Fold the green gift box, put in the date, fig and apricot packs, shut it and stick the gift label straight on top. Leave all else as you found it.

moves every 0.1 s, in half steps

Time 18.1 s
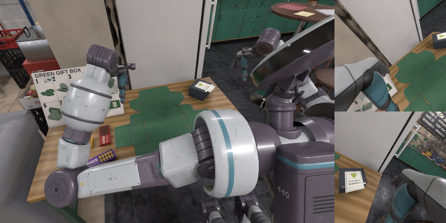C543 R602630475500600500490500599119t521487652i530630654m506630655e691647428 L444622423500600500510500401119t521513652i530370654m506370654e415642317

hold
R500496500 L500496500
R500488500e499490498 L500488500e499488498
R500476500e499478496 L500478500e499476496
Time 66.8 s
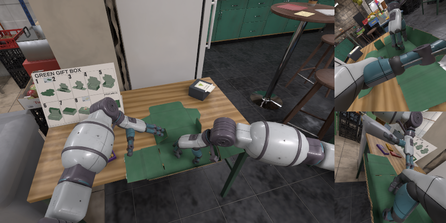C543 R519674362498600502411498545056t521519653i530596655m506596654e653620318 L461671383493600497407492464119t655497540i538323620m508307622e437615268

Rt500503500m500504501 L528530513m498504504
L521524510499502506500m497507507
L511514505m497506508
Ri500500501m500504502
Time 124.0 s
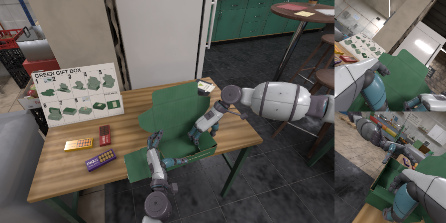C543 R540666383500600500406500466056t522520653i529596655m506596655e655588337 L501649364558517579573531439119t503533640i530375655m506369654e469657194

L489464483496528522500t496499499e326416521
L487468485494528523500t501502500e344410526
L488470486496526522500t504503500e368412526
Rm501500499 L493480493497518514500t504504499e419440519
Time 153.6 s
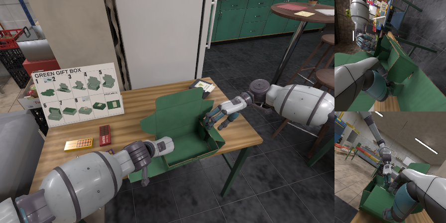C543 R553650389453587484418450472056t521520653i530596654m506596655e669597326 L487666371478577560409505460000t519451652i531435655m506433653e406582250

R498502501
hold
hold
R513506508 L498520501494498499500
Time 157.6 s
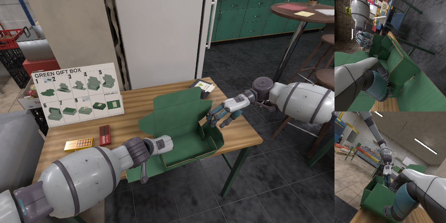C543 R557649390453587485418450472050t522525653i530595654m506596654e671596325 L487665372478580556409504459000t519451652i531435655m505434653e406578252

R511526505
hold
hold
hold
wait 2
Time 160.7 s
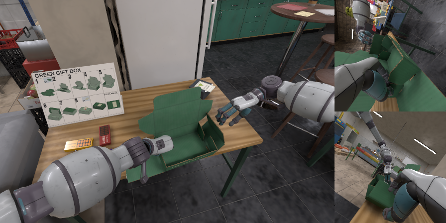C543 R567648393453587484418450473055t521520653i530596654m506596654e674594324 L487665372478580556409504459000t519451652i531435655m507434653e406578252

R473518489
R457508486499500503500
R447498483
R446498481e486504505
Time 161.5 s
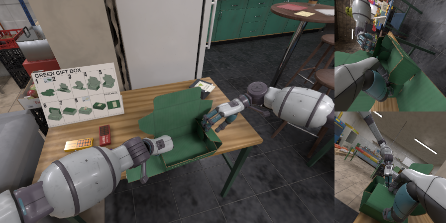C543 R549651386452586484418450473055t521520653i530596654m506596654e668598326 L487665372478580556409504459000t519451652i531435655m507434653e406578252

R455522487506500484500
R459528486508500473500
R469524490510500469500
R479522495511500466500m500500501
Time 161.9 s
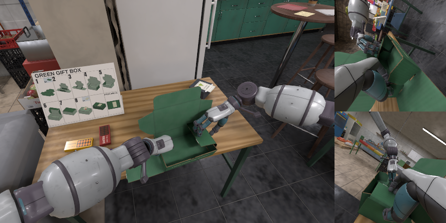C543 R541655383466594489411465470057t521520653i530596654m506597654e664595330 L486665372478580556409504459000t519451652i531435655m507434653e406578252

R489520498510500472500e486462526
hold
Rm500498501
R502512503499502496500m500497501
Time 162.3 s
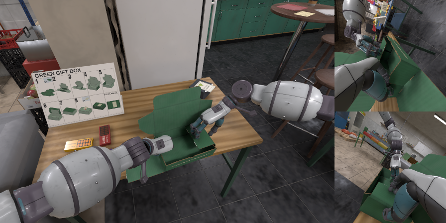C543 R540656383477597493408476469057t521520653i530596654m506598654e662590333 L486665372479580556409504459000t519451652i531435655m507434653e406578252

hold
R502512503
Rm500496501
R502516503500500493500
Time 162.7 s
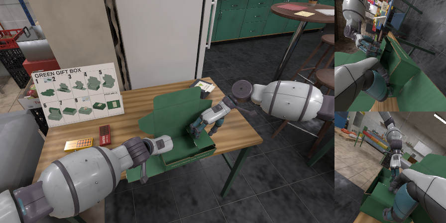C543 R540656383478597493408477469057t521520653i530596654m506598654e662589333 L486665372479580556409504459000t519451652i531435655m507434653e406578252

R501522502503500486500
R499528503505500479500m500495501
R501536502506500477500
R504538502503500479500
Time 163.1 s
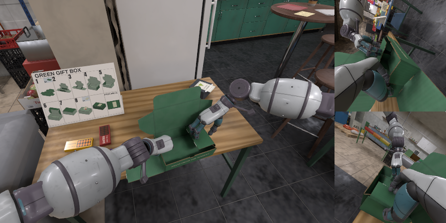C543 R539656383485599497406485468056t521520653i530596654m507597654e661586335 L486665372478580556409504459000t519451652i531435655m507434653e406578253

R507540503i500500501m499495502
hold
R508542504i500501501
Ri500501501m499495502
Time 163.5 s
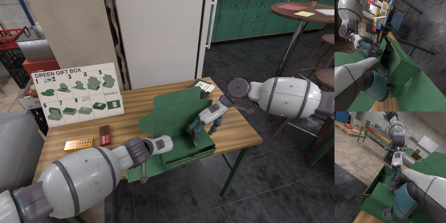C543 R539656383486599497406486468056t521520653i530595654m506597654e660586336 L486665372479580556409504459000t519451652i531435655m507434653e406578253

R507542503501500487500 Lt507465483
hold
R508542504
Ri501502501
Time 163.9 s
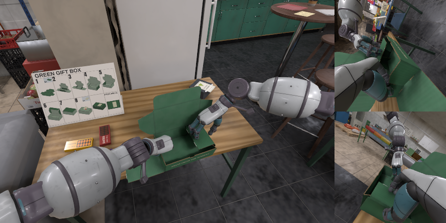C543 R539656383486599497406486468056t521520653i529595655m506597654e660586336 L486665372479580556409504459000t519451652i531435655m507434653e406578253

hold
hold
Ri501502500
hold
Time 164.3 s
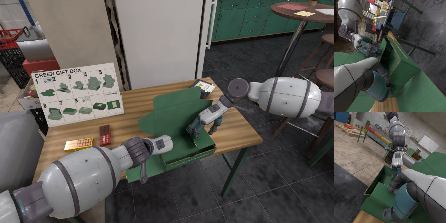C543 R539656383486599497406486468056t521520653i530595655m506597654e660586336 L486665372479580556409504459000t519451652i531435655m507434653e406578253

Ri501503500m499494501 Lt505471487i498521490m500509496
R509536506498502494500m499494502 Lt502489496i499508497m500504498
R510530508497502502500 L504516502t500501500i501500500m501500500
R511526509494502506500i500500501 Li502499500m500499500
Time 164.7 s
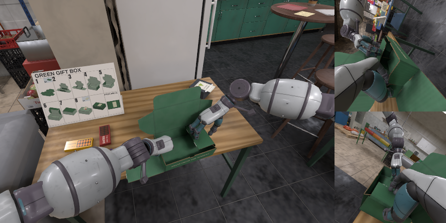C543 R539656383481598495407481468057t521520653i530598655m506597655e661588335 L487666371479580556409504459000t517454652i531434655m507433654e406578253

R508520509493502507500i500498500 Lt502500500
R506518508495500503500 Lt502500500i500499500m500499500
L500502500t501501500i500498500m500497500
Rm500494499 L501480494t501506500i500492499m500493500
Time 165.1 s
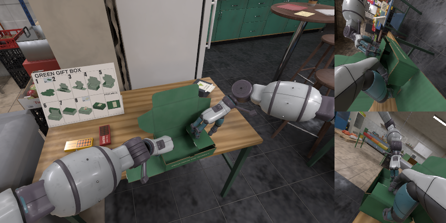C543 R540657384477597493408476468055t521520653i530596655m505596656e662591333 L487666372479581555409504459003t519455653i531432655m507430654e407578253

L503456491497500499500t502510500i499487499m499490500
Rm500495498 L498438489489500495500t502511501i499487500m499488501
R506510501501502497500m500496498 L488440489481500489500t501511501i499489501m499488501
L481452493474500486500t501511500i500490500m500488500
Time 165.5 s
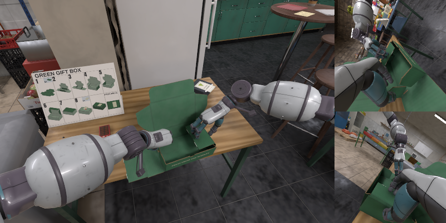C543 R540657384478597493408477469055t521520653i530596655m505594655e662590333 L486654369483586549409505459032t521468653i530416655m506416654e404567253

Rm500497499 L478466496472500487500t500511500i500490500m500489500
Rm500498499 L477472498472498487500t500511500i500489500m500489500e502430521
R503510501 L476470500471498486500t500507500m500494500e500464507
Rm501498500 L477466498467498484500e500488500
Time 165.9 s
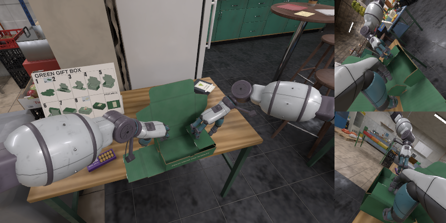C543 R540657384478597493408477469055t521520653i530596655m505596654e662590333 L481647368491594532410506457055t521479653i530404655m506404654e403552256

L476460500466500482500e501498502
L476462497466500482500e503502505
L479466497466500482500
L480466499470500484500
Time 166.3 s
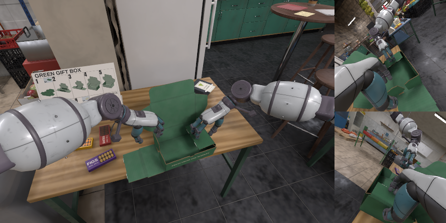C543 R540657384478597493408477469055t521520653i530596655m506596654e662590333 L477639366503599510410507456056t521480653i530404655m506404654e403552256

L487480499479500490500
Rm500498501
hold
hold
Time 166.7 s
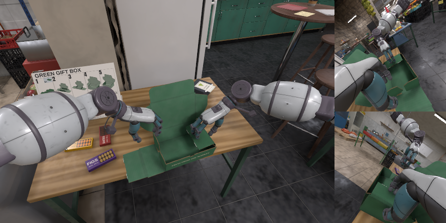C543 R540657384478597493408477469056t521520653i530596655m506596655e662590333 L476637365506600503411507456056t521480653i530404655m506404654e404552258

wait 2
L501500497
hold
L501500497
Rm500498499
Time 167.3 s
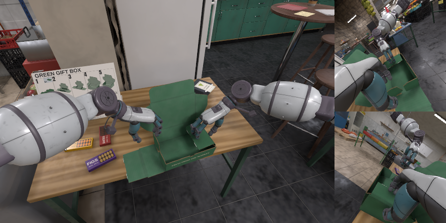C543 R540657384478597493408477469056t521520653i530596655m506596655e662590333 L477637365506600503411507456056t521480653i530404655m506404654e404552257

hold
hold
Rm500497500 L497504495495492489500t500503500i500497500m500497500
L493506490492484477500t500507500i500494500m500493500
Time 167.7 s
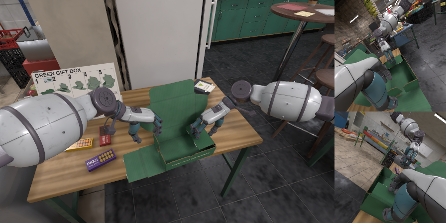C543 R540658384478597493408477469056t521520653i530596655m506597654e662590333 L476637364510599501413510452059t521482653i530402655m506402654e403553256

L491510487490478471500t500510500i500491500m500491500
L493508486490478471500t500511500i500490500m500490500
L494508487490478471500t500511500i500489500m500489500e488526465
Rm501497500 L497508488491478470500t500511500i500489500m500489500
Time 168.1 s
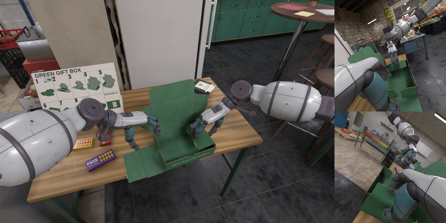C543 R540658384478597493408477469056t521520653i530596655m506596654e662590333 L476638361531595498425523438086t521495653i530389655m506389654e401559249

L499508488490478471500t500511500i500489500m500489500
L498508487490478471500t500511500i500490500m500489500
L499506488490478471500t501510499i500491500m500489500
L499506488490478471500t501509499i500491499m500490500
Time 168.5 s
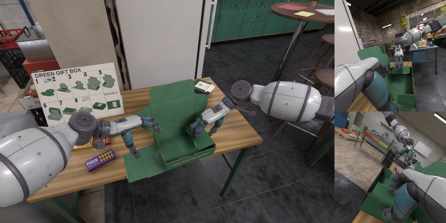C543 R540658384478597493408477469056t521520653i530596655m506596654e662590333 L477638359550587498441532426114t521509653i530374655m506374654e399566242

L500502490491478470500t500506499e495546457
L500502490491476470500e497554453
Rm500497500 L500502490490478471500e499556452
L502500492490478471500e504554456
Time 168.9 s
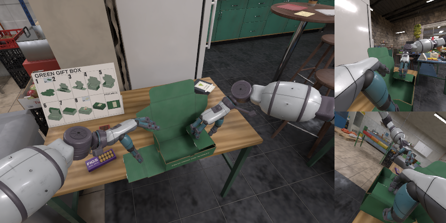C543 R540658384478597493408477469056t521520653i530596655m506596654e662590333 L477638357567574501461537415119t521513652i530371654m506370654e399575234

L504506492491478470500
L506506494493478468500e510558457
L510512493492480467500e515568461
Rm500498500 L514516495492482467500e520574462
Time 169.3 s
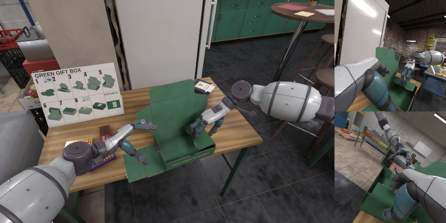C543 R540658384478597493408477469056t521520653i530596655m506596654e662590333 L479638356581558508483537409119t521514652i530371654m506370654e400586225

L518518498492482467500e527578465
L519522499494482466500e533584463
L521524498494482466500e540588463
L521524498495482467500e546590461
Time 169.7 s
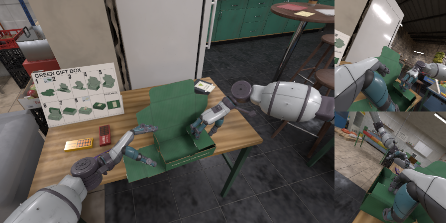C543 R540658384478597493408477469056t521520653i530596655m506596654e662590333 L483641356591538517503534406119t521514652i530371654m506370654e406602218

L522520500495482467500e552590463
L520520501495482465500e559592462
L520520501494482466500e564590462
L517518500494484470500e563580465
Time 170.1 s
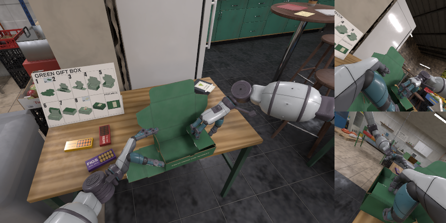C543 R540658384478597493408477469056t521520653i530596655m506596654e662590333 L487644356595518527522528406119t521514652i530371654m506370654e418620211

L510512500498490482500
L504504502500496493500
hold
hold
hold
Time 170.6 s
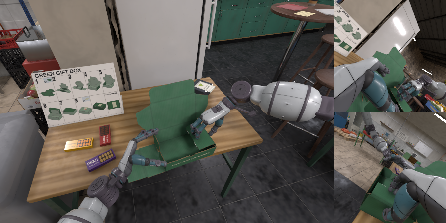C543 R540658384478597493408477469056t521520653i530596655m506596654e662590333 L488645356595512530526526407119t521514652i530371654m506370654e423626208

hold
hold
L502498499
Rm501498500
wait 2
Lt501510496
